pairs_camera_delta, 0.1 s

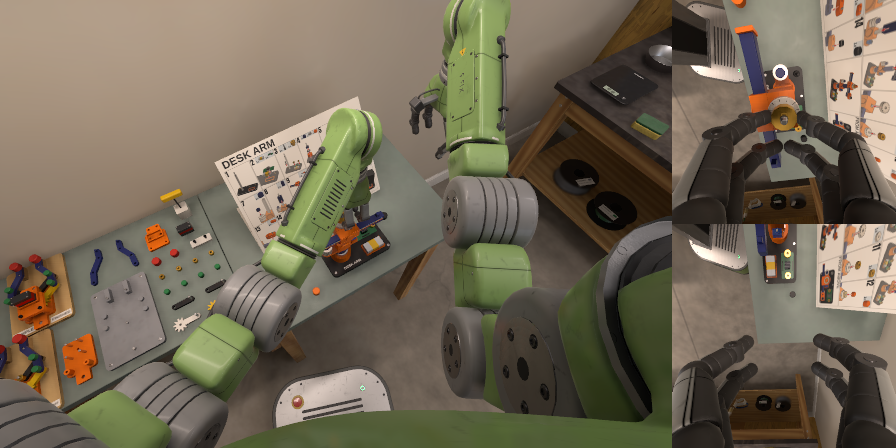R 216 -190 718, 1 49 87, -50 -75 43, 66, tips 19 -41 146, 18 41 147, -18 41 146, -18 -41 146. L 30 -25 757, 1 48 87, -35 -82 46, 24, tips 18 20 147, 18 -21 147, -18 -8 143, -18 8 143. Base. Camera 871, 0 -49 -87

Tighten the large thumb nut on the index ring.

R: position x=+0 y=+0 z=+0 rotation rx=+0.0 ry=+0.1 rz=-0.1 grip=+1 thumb thumb_x=+0 thumb_y=+0 thumb_z=+0 index index_x=+0 index_y=+0 index_z=+0 middle middle_x=+0 middle_y=+0 middle_z=+0 ring ring_x=+0 ring_y=+0 ring_z=+0 | L: position x=+1 y=+8 z=-5 rotation rx=+0.0 ry=+14.6 rz=+26.1 grip=-15 thumb thumb_x=+0 thumb_y=-9 thumb_z=-3 index index_x=+0 index_y=+13 index_z=-4 middle middle_x=+0 middle_y=-1 middle_z=+1 ring ring_x=+0 ring_y=+1 ring_z=+0 | base forward=+0 left=+0 turn_left=+0.0
